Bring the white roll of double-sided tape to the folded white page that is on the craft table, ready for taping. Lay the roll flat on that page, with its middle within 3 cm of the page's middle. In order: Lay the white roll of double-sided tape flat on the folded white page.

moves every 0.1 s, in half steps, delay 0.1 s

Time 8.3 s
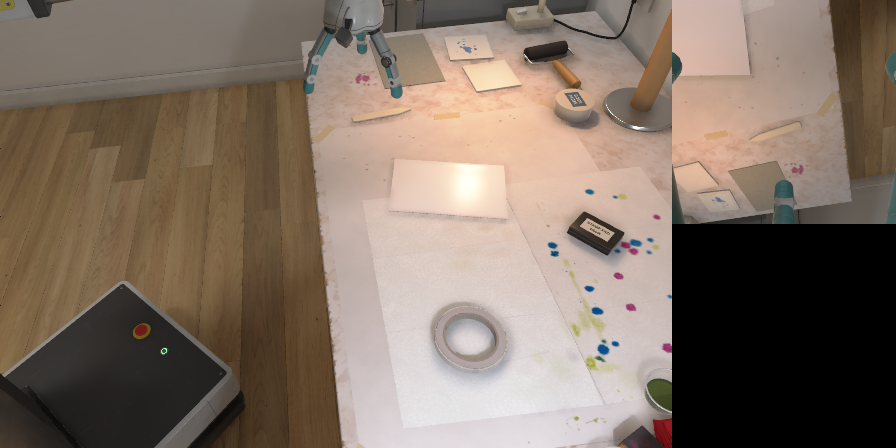C548 R503619438500600500423500564142t500418647i571541647m429541647e478557432

hold
R508500484t500504500i497498500m503498500
R519500456t500505500i496498500m504498500
R535500423i496498500m504498500
R543500403t500504500i496498500m504498500
R548500392t500503500i497498500m503498500
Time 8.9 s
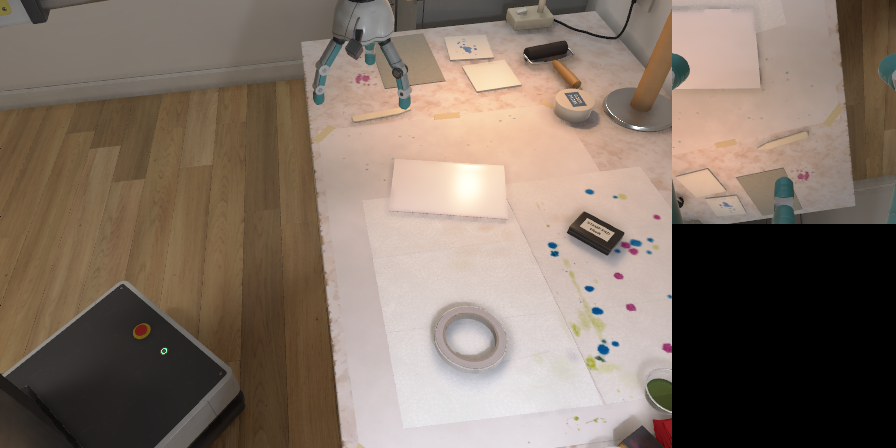C548 R508619428500600500423500564138t500423647i566538647m434538647e481557425

R549500390t500503500i497498500m503498500
R551500389t500503501i494496501m506496501
R550500391t500516503i478487503m522487503
R549500390t500500499i501500499m499500499
R549500390t500507501i491495501m509495501
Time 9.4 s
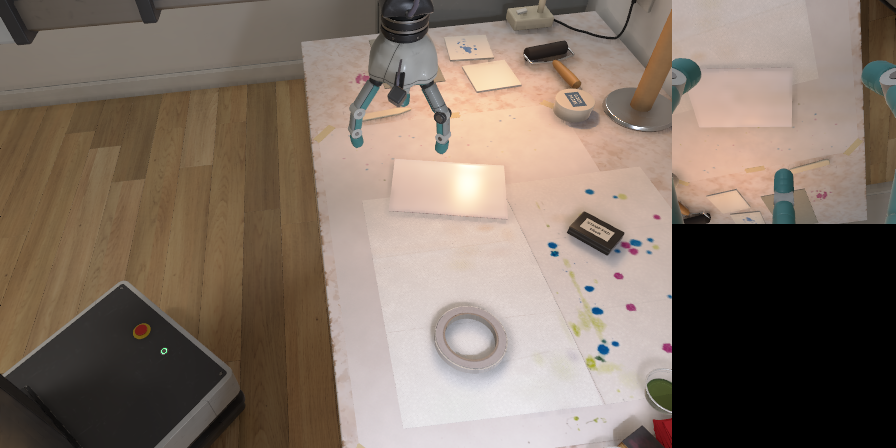C548 R520619400500600500423500564110t500434649i553531649m447531649e493557402

R549500388t500492497i512507497m488507497
R549500388t500495499
R549500390
R549500390
R549500390
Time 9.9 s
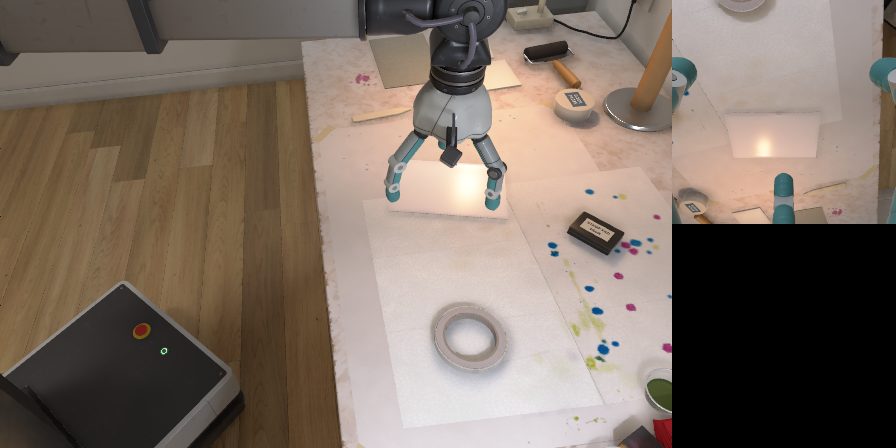C548 R531619372500600500423500564129t500427647i562536647m438536647e505557378

R549500390
R544500404
R534500425
R520500454
hold
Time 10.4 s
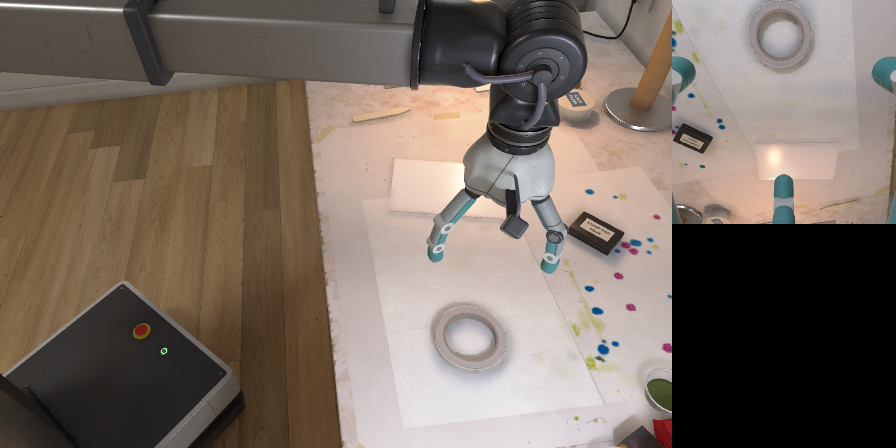C548 R542619348500600500423500564130t500427647i563536646m437536646e516557356

R502500496
R500500500
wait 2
R500506500e503506499
R500518500e503518499
R500530500e503530499
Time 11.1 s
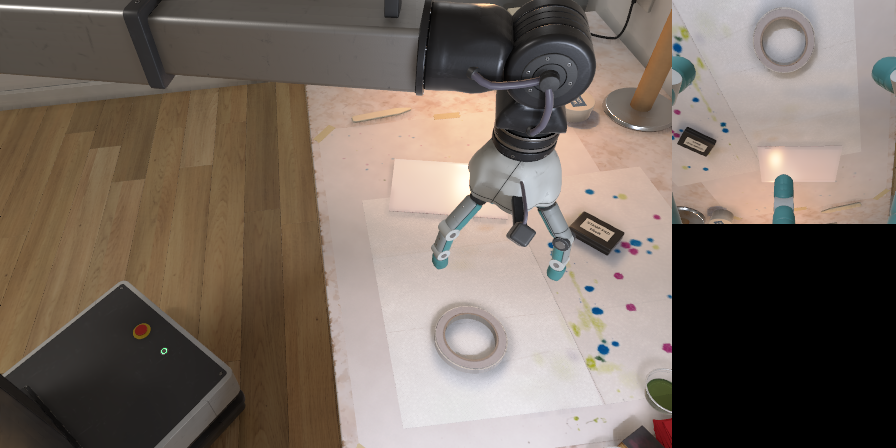C548 R542619347500600500423500564130t500427647i563536646m437536646e517558353

R500542500e503540499
R500552500e502546501
R500562500e502550501
R500560500e502548501
R499562502e502548501
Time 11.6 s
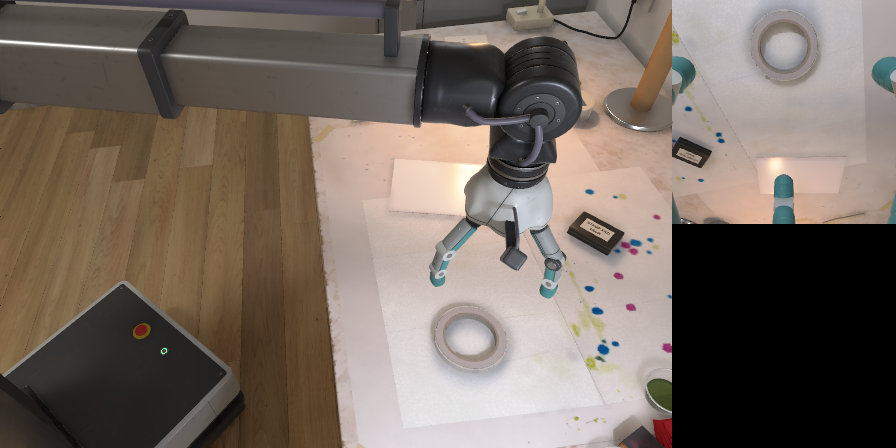C548 R542630347500600500423500564130t500427647i563536646m437536646e517570353

R499560502e502548501
R500562500e503548499
R500562500e503548499
R500560500e503548499
R500562500e503548499
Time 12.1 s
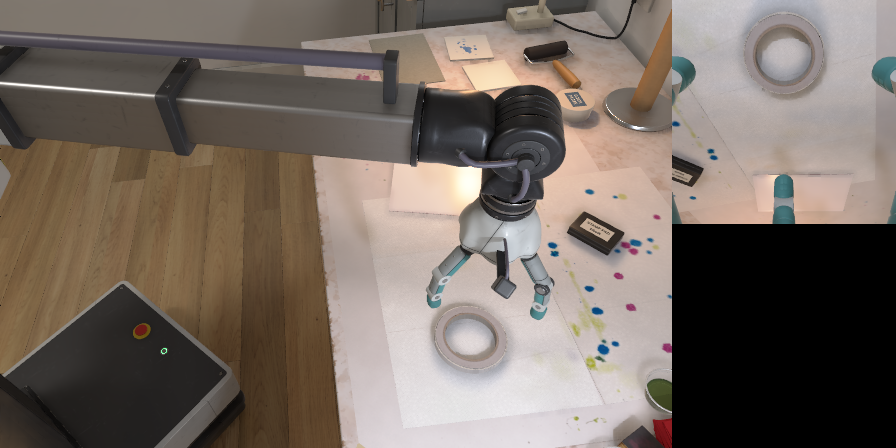C548 R542642347500600500423500564130t500427647i563536646m437536646e517580353

R500560500e503548499
R500560500e503548499
R500560500e503548499
R500560500e503548499
R500560500e503548499
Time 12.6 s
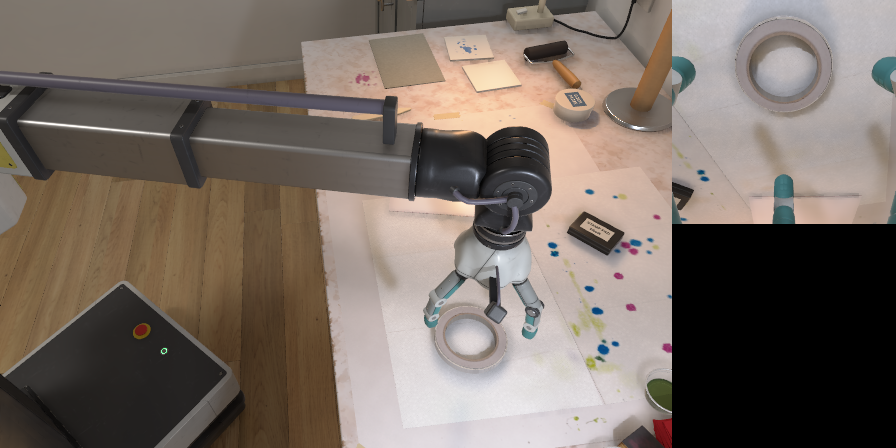C548 R542654347500600500423500564130t500427647i563536646m437536646e517593354

R500558500e501548498
R500552500e503548499
R500542500e503542499
R500526500e503526499
hold
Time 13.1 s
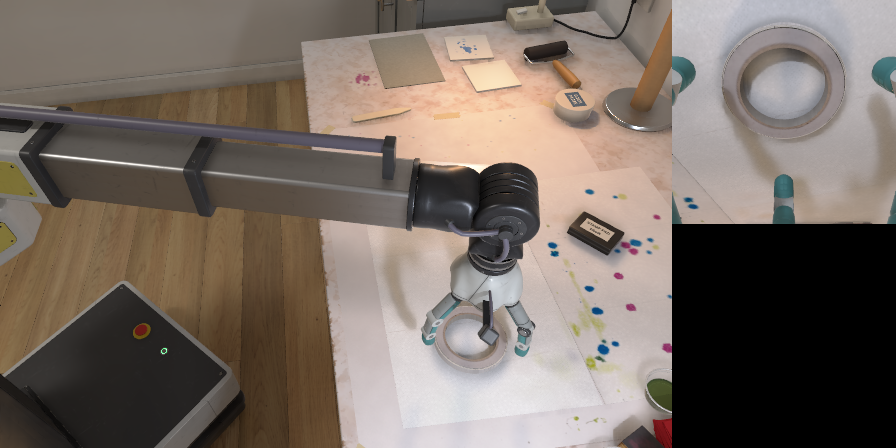C548 R542666347500600500423500564130t500427647i563536646m437536646e517605353

hold
hold
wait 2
R500506500e501506498
R500520500e501520498
R500534500e501534498
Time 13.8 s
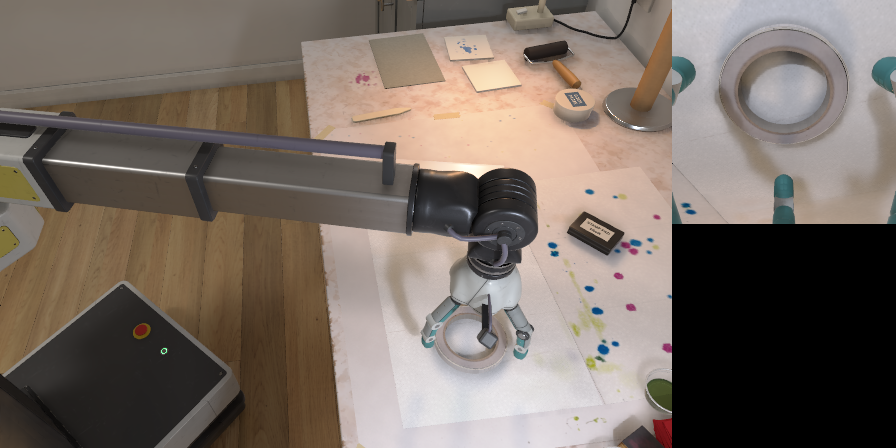C548 R542668347500600500423500564130t500427647i563536646m437536646e517606353

R500540500e501540498
R500530500e503530499
hold
hold
hold
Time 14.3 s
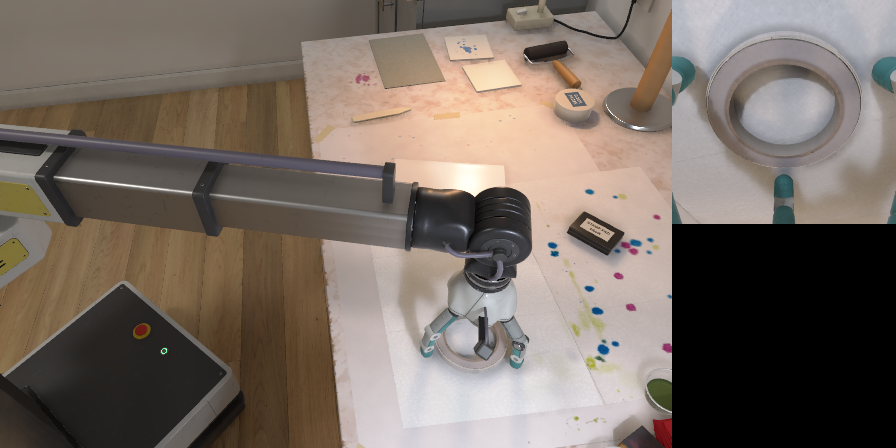C548 R542675347500600500423500564130t500427647i563536646m437536646e517613353

hold
Rt500502500i498499500m502499500
Rt500506500i495498500m505498500
Rt500509500i493496500m507496500
Rt500511500i491495500m509495500
Rt500508500i490494500m510494500
Rt500506500i490494500m510494500
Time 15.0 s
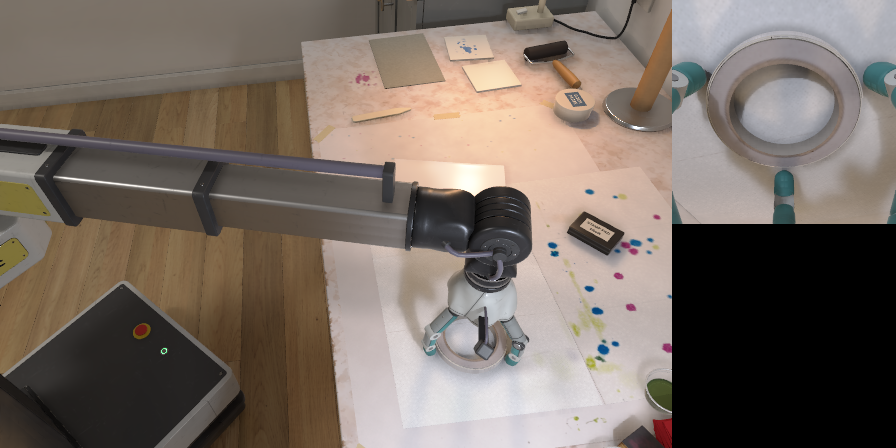C548 R542675347500600500423500564115t500435647i557533646m443533646e517613353

Rt500505500i495497500m505497500
Rt500507500i495496500m505497500
Rt500503500i499498500m501499500
Ri491493500m509495500
Rt500510500i483489500m516490499
Rt500515500i477485499m522487498
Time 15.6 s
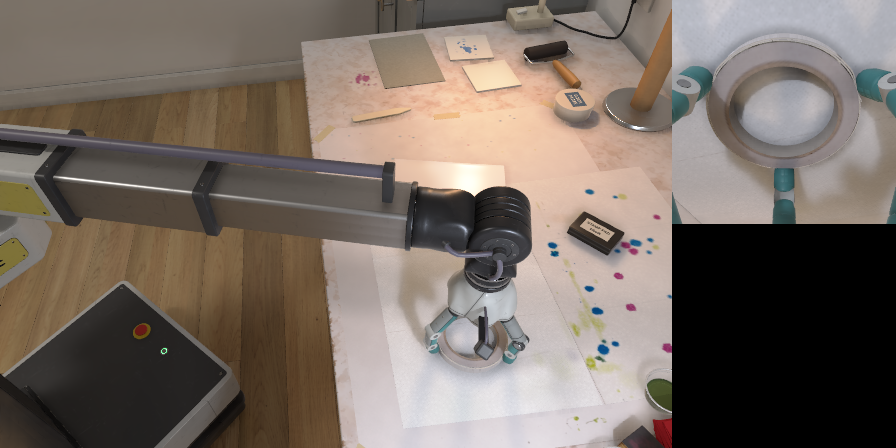C548 R542675347501600500423501564103t500438646i552531646m452528646e517613354

Rt500516500
Rm522488497
Rt500517500
hold
R500500500
hold
R500496500
R500486500e503486499
R500468500e503470499
R500454500e503456499
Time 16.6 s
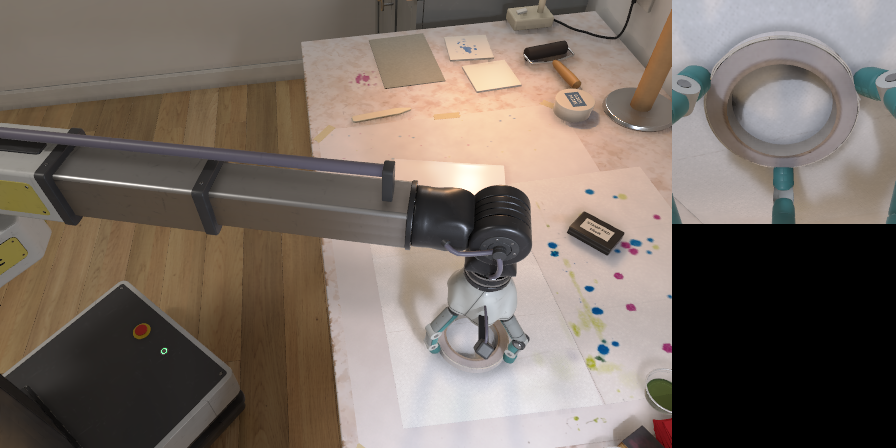C548 R542674347500600500423501564102t500438646i552530646m453527646e517612354

R500448500e503450499
R500456500e503456499
R500472500e501472498
hold
hold
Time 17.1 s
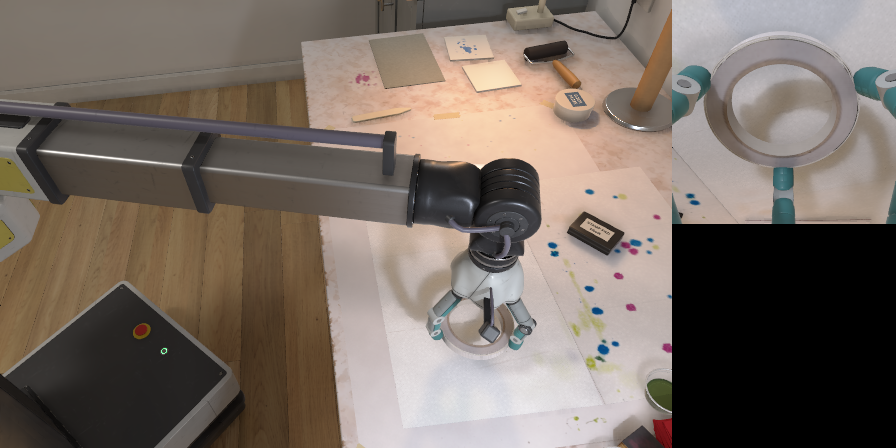C548 R542663347500600500423500564102t500438646i552530646m453527646e517602353

hold
R499500529
R500500560
R502500592i476487498
R503500604
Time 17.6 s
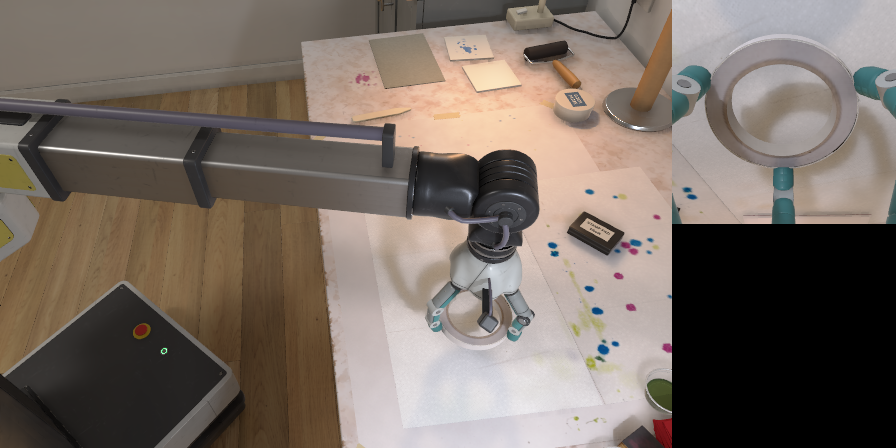C548 R542663352500600500423500564102t500438646i552529646m452527646e517602358

R503500613
R502500614
R503500613
R503500613502500501500
R503500613
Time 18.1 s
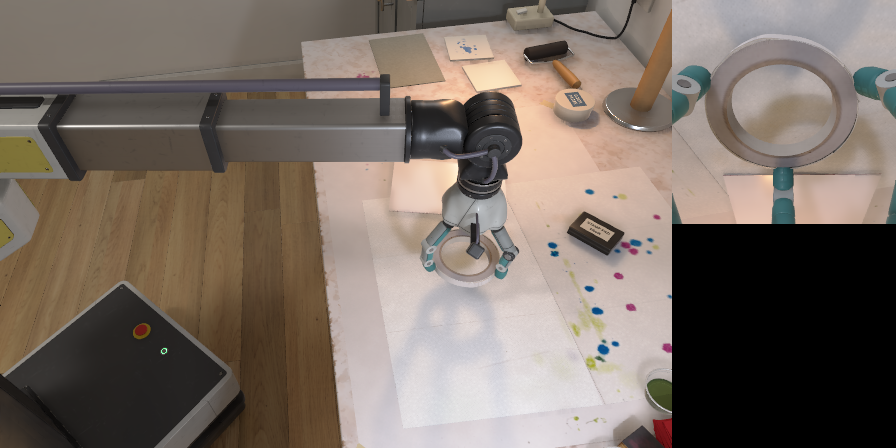C548 R544663383500600500423501564102t500438646i552529646m452527646e518602387

R502500614
R503500613
R503500613
R503500613
R502500610
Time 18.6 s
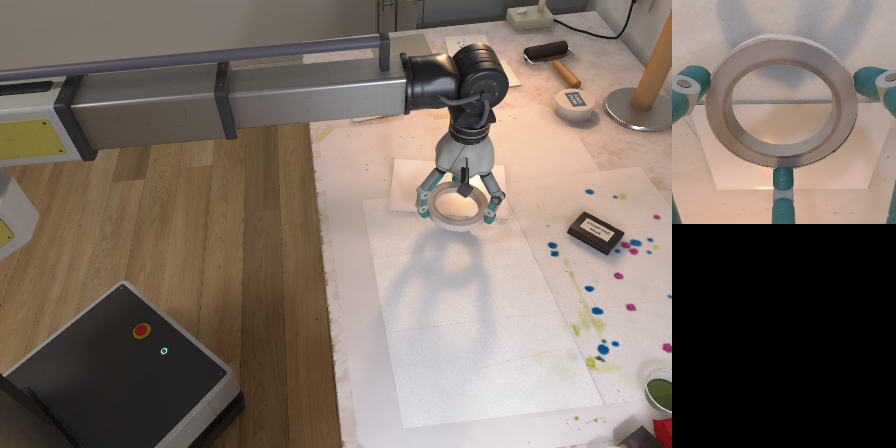C548 R545663411500600500423500564102t500438646i552530646m452527646e519602412

R503500590
R503500568
R500500536
R500500513
hold
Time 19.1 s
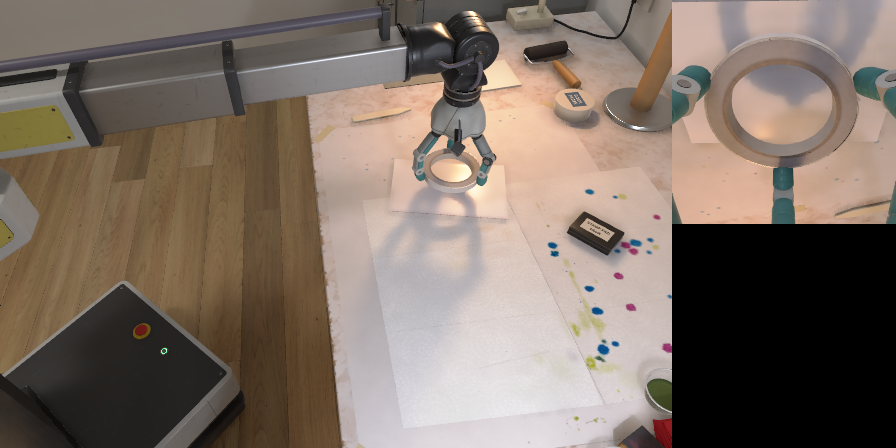C548 R545663429500600500423500564102t500438646i552530646m452527646e520602425

hold
hold
R500504500
R500518500e499518502
R500536500e499534502
R500548500e499546502
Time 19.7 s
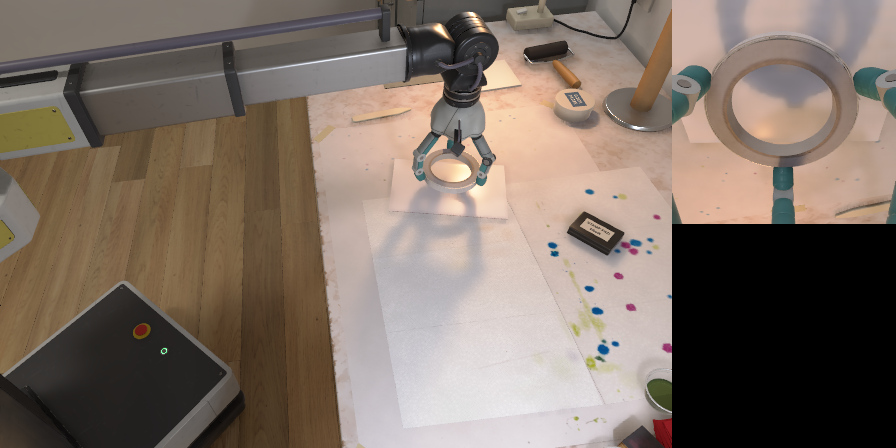C548 R546665429500600500423500564102t500438646i552530646m452527646e520603425

R500548500e499550502
R500540500e499540502
R500522500e500522500
hold
hold
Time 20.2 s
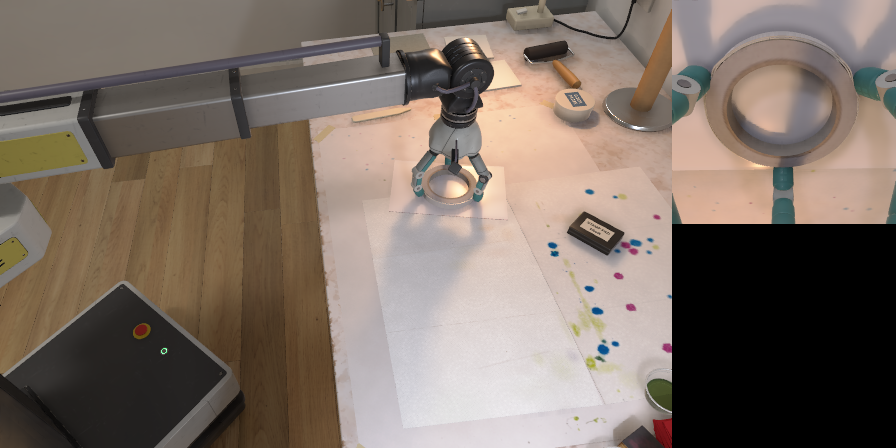C548 R545675429500600500423500564102t500438646i552530646m452527646e520613425

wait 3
Rt500513501i482490500m516492499
Rt500502501i496498501m501500501
Rt500493501i507504501m489507501
Rt500491500i510506500m486509500
Rt500491499i512506499m486509499
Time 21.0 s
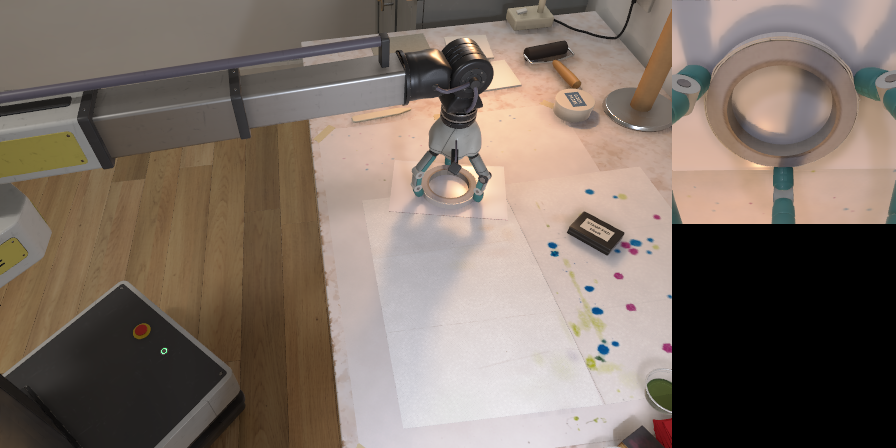C548 R546674428500600500423500564110t500435647i554532647m448530648e520613425

Rt500496499i506503499m493504499
Ri502501500
Ri499500500m501500500
Rm501500500
hold
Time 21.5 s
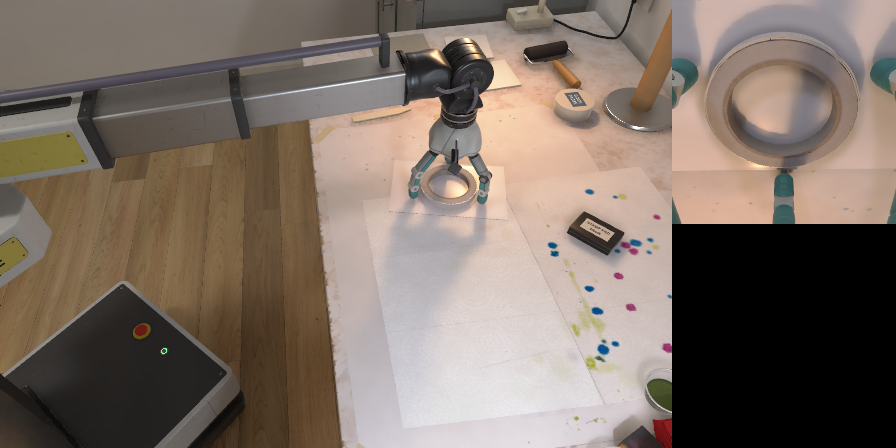C548 R546674429500600500423500564127t500429646i562536647m439536647e520613425

hold
R500498500
R500488500e499488502
R500472500e499472502
R498454499e499458502
R498442499e499452502
R500438500e500450500
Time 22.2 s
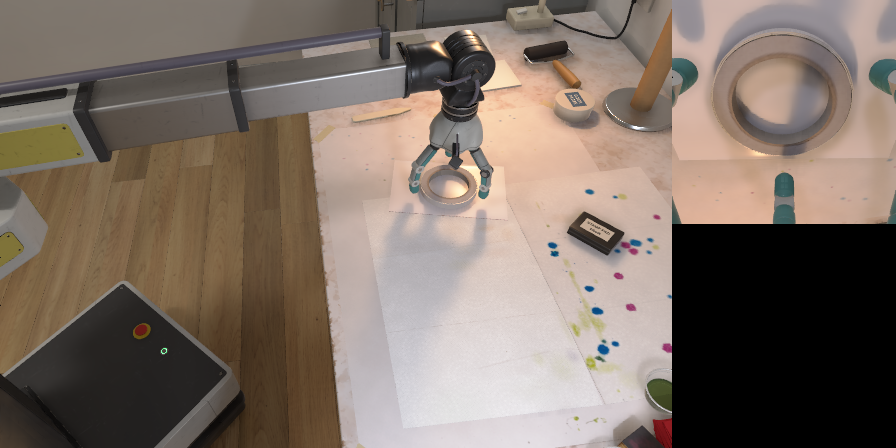C548 R545669428500600500423500564126t500428646i561536647m439536647e520606425

R500438500e502452501
R500440500e502452501
R500440500e501452503
R500440500e502452501
R500446500e501452503
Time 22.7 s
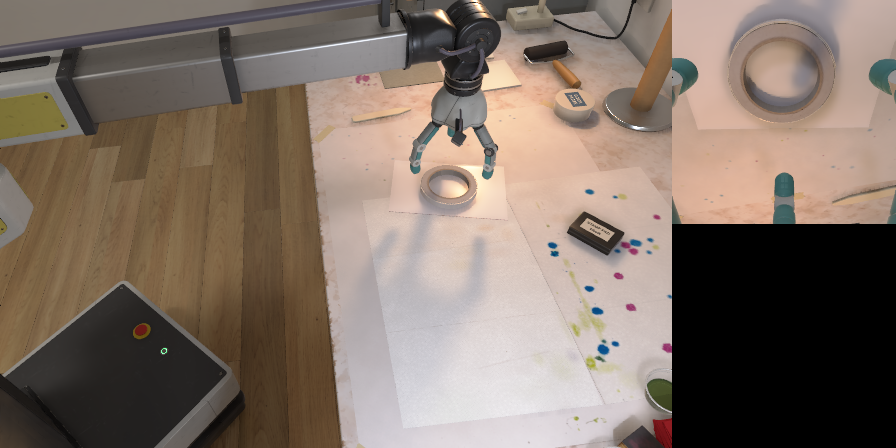C548 R545656428500600500423500564126t500428646i561536647m439536647e520593425

R500458500e501458503
hold
hold
hold
hold
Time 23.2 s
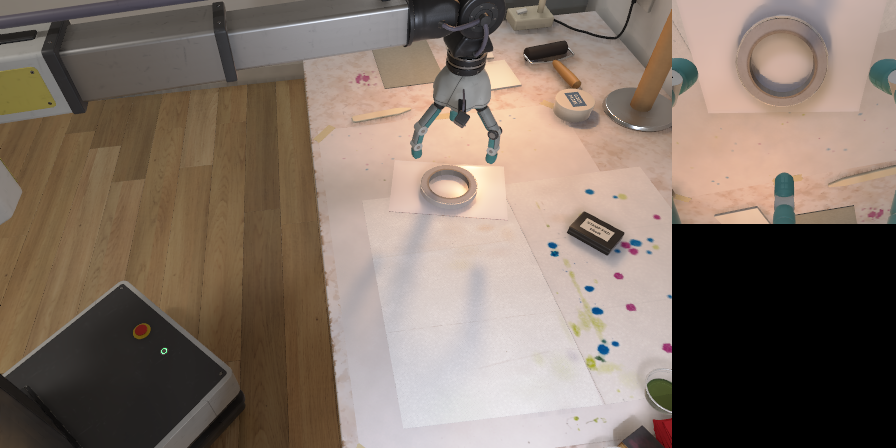C548 R545649428500600500423500564126t500428646i561536647m439536647e520588425

hold
hold
hold
hold
hold
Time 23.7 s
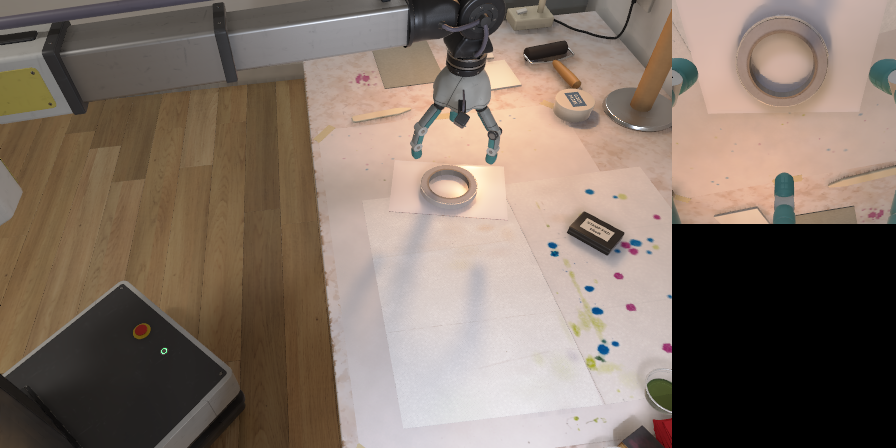C548 R545649428500600500423500564126t500428646i561536647m439536647e520588425

hold
hold
hold
hold
hold
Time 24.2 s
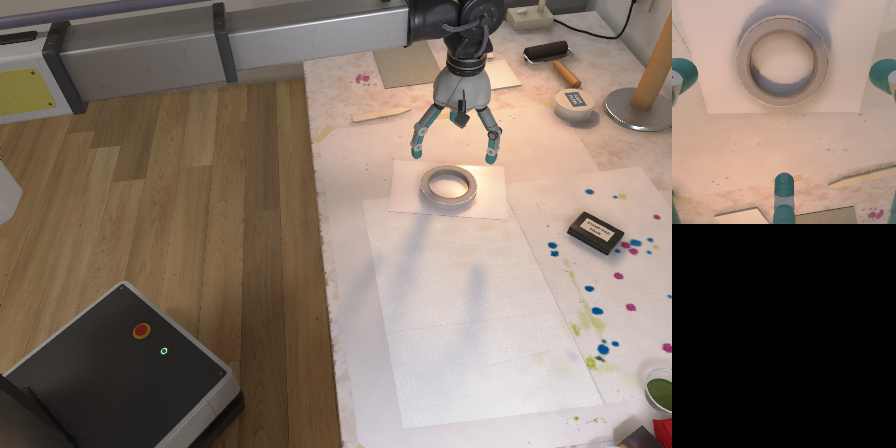C548 R545649428500600500423500564126t500428646i561536647m439536647e520588425

done
